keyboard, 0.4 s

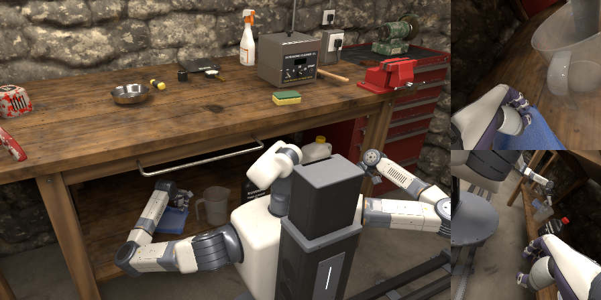R 454 856 1055, 1 100 1, -100 1 9, 30, tips 15 24 125, 21 70 126, 4 69 125, -13 70 121, -28 72 109. L -214 1008 1196, 0 100 0, -31 0 -95, 1, tips 16 -43 121, 21 -60 125, 4 -58 124, -12 -56 122, -28 -58 110. Base. Camera 1477, -1 50 87, 100 2 0

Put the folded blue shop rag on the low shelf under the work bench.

R> x1 L> d1 f8 i1 z12 thumb -1 21 7 index 0 -10 4 middle 0 -6 2 ring 0 -6 0 little 0 -6 0
